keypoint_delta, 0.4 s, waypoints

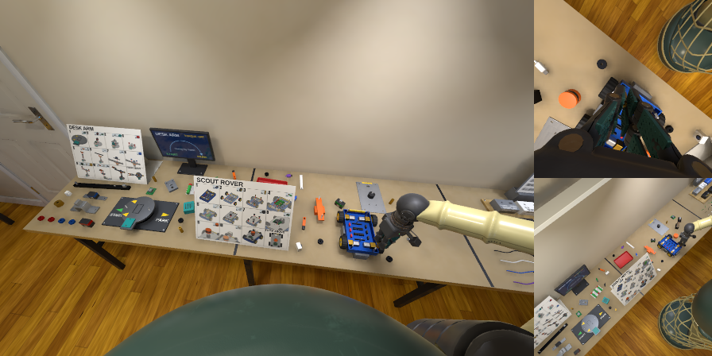R 445 771 372, 0 100 0, -98 0 -22, 7. Base. Camera 1672, 0 74 67, 100 0 0

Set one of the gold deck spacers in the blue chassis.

R497504498494499500507500503
